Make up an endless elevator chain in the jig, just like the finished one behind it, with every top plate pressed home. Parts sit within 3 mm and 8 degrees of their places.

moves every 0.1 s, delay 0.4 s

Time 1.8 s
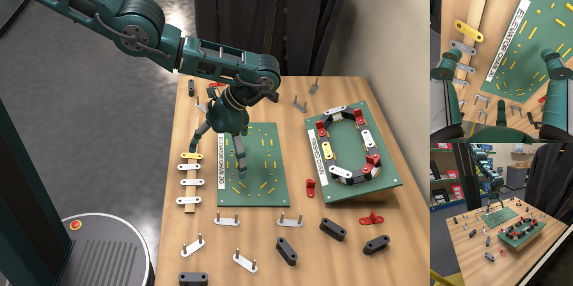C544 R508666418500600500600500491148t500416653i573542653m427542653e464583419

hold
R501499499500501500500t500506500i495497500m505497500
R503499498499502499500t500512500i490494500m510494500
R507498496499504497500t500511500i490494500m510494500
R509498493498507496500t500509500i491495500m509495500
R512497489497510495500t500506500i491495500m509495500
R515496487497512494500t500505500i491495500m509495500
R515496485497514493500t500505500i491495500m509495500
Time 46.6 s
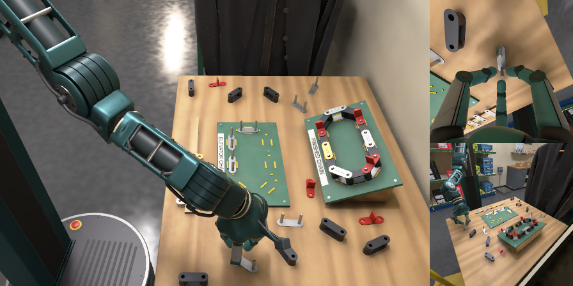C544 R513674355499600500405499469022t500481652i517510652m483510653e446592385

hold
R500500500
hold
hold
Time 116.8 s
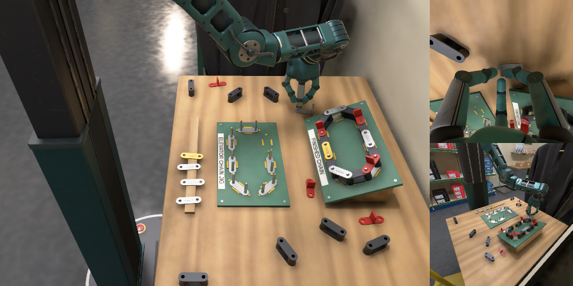C544 R564675478505600495573493433015t500482651i513507651m487507651e515605443

hold
R500500500
hold
hold
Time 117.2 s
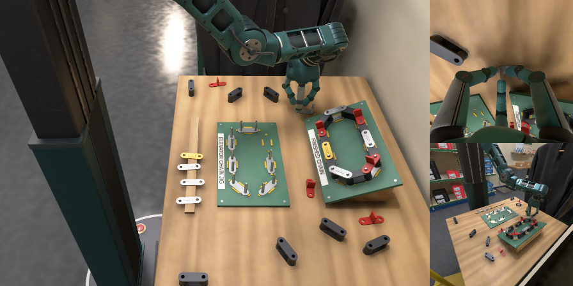C544 R565676478505600495573493433021t500481653i516509652m484509653e515604444

R500500499
R500501499
hold
R500500499
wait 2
Rt500503500i498499500m503498500
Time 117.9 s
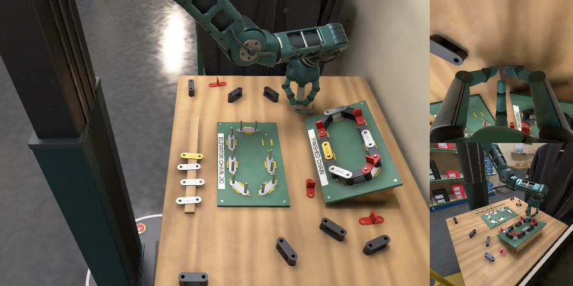C544 R565677478505600495573493433022t500481653i517510652m483510653e515604443

Rt500506500i496498500m505497500
hold
Rt500506500i496497500m505497500
Rt500506500i496497500m505497500
Rt500506500i496497500m505497500
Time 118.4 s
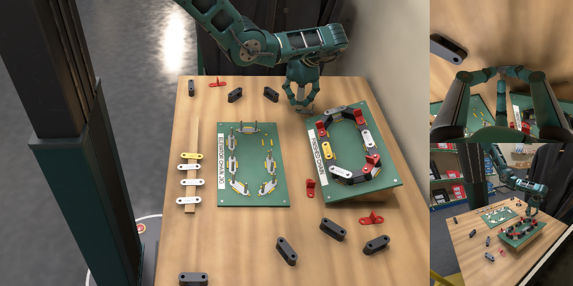C544 R565676478505600495573493433019t500482653i516509652m484509653e515604443

Rt500506500i495497500m505497500
Rt500502499i498499499m503499499
Rt500505497i494496496m507496496
Rt500509494i489494493m512493492
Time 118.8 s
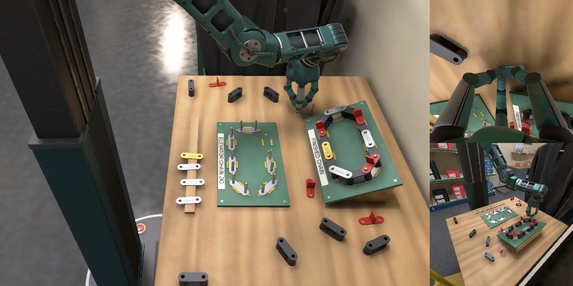C544 R565676478505600495574493433008t500489653i512507653m490506653e515604443

Rt500511494i487492492m513492491
hold
Rt500509495
hold
hold
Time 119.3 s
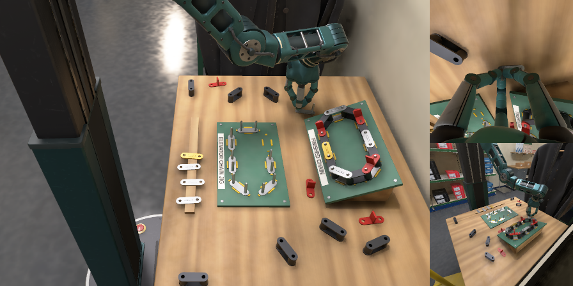C544 R565676478505600495573493433003t500492653i510506653m492505653e515604443

R500497500
R500494500
R499490499
R497486498500501500500
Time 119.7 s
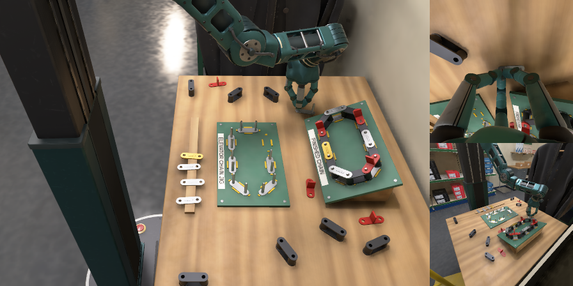C544 R565676478505600495573493433002t500492652i510506653m493504652e515604443

R490487497500506500500
R483490495500510500500
R481494495500512500500
R483498495500513500500
